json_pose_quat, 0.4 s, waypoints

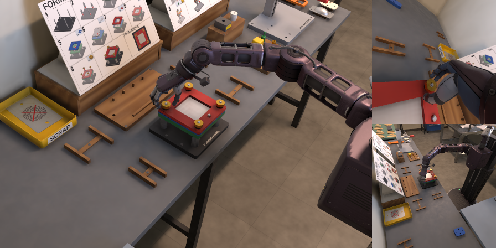R 657 -36 115, -1 -1 -100, 66 75 -1, 39, tips 13 13 104, 20 65 105, 5 65 105, -8 34 55, -18 33 50. Base. Camera 83 892 1080, 34 -64 -69, -82 -56 11
{"arm": {"position": [0.657, -0.036, 0.115], "rotation": [0.001, -0.354, -0.935, 0.005], "gripper": 0.039, "thumb": [0.013, 0.013, 0.104], "index": [0.020, 0.065, 0.105], "middle": [0.005, 0.065, 0.105], "ring": [-0.008, 0.034, 0.055], "little": [-0.018, 0.033, 0.050]}, "base": [0.000, 0.000, 0.000]}

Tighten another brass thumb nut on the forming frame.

{"arm": {"position": [0.656, -0.035, 0.115], "rotation": [-0.002, -0.301, -0.954, 0.002], "thumb": [0.012, 0.014, 0.104], "index": [0.020, 0.066, 0.105], "little": [-0.017, 0.033, 0.049]}, "base": [0.000, 0.000, -0.001]}
